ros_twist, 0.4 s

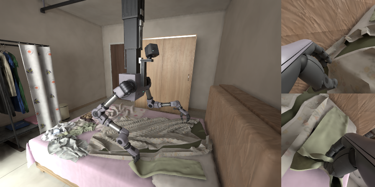R 166 -310 574, 1 0 -100, 97 24 1, 0, tips 15 45 121, 21 57 126, 5 56 125, -11 50 122, -29 51 109. L 513 328 717, 14 -6 -99, -92 36 -15, 41, tips 15 -19 125, 23 -74 126, 5 -75 125, -13 -75 121, -34 -76 109. Base. Camera 544 -1057 1380, -39 88 -25, 91 41 1

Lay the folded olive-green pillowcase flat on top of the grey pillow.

right_twist: {linear: {x: 0.114, y: 0.030, z: 0.119}, angular: {x: -0.01, y: 0.03, z: 0.00}}
right_gripper: {position: 0.000}
right_thumb: {thumb_x: 0.000, thumb_y: 0.000, thumb_z: 0.000}
right_index: {index_x: 0.000, index_y: 0.000, index_z: 0.000}
right_middle: {middle_x: 0.000, middle_y: 0.000, middle_z: 0.000}
right_ring: {ring_x: 0.000, ring_y: 0.000, ring_z: 0.000}
right_little: {little_x: 0.000, little_y: 0.000, little_z: 0.000}
left_twist: {linear: {x: 0.000, y: 0.000, z: 0.000}, angular: {x: 0.00, y: 0.00, z: 0.00}}
left_gripper: {position: 0.041}
left_thumb: {thumb_x: 0.000, thumb_y: 0.000, thumb_z: 0.000}
left_index: {index_x: 0.000, index_y: 0.000, index_z: 0.000}
left_middle: {middle_x: 0.000, middle_y: 0.000, middle_z: 0.000}
left_ring: {ring_x: 0.000, ring_y: 0.000, ring_z: 0.000}
left_little: {little_x: 0.000, little_y: 0.000, little_z: 0.000}
cmd_vel: {linear: {x: 0.000, y: 0.000}, angular: {z: 0.000}}
